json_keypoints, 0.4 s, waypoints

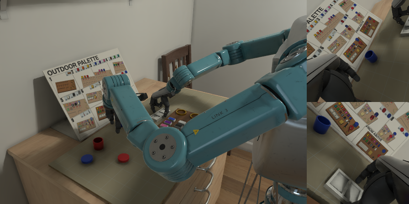R 571 -53 29, 0 0 -100, 100 -8 0, 30, tips 16 15 124, 15 77 125, 6 44 74. L 592 222 98, 0 0 -100, -86 50 0, 30, tips 15 -15 124, 15 -78 125, 7 -43 74. Base. Camera 88 742 554, 49 -75 -45, -84 -55 0
{"right": {"points": [570.8, -53.0, 148.8, 545.8, -51.4, 28.8, 595.8, -55.3, 28.9], "thumb": [15.7, 15.3, 124.2], "index": [15.4, 77.3, 125.2], "middle": [6.5, 43.7, 74.5]}, "left": {"points": [592.0, 222.2, 218.0, 570.4, 234.6, 98.0, 613.9, 209.3, 98.0], "thumb": [14.9, -15.2, 124.2], "index": [14.7, -77.9, 125.4], "middle": [6.6, -43.2, 74.1]}, "base": [0.0, 0.0, 0.000]}

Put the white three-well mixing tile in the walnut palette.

{"right": {"points": [571.0, -53.1, 146.3, 547.2, -51.5, 26.3, 595.2, -55.3, 26.3], "thumb": [15.7, 14.6, 124.2], "index": [15.5, 70.9, 125.2], "middle": [6.5, 43.1, 74.4]}, "left": {"points": [634.1, 266.9, 195.4, 609.7, 274.4, 75.5, 658.4, 260.3, 75.4], "thumb": [15.0, -14.8, 124.3], "index": [14.7, -78.1, 125.4], "middle": [6.6, -43.2, 73.6]}}
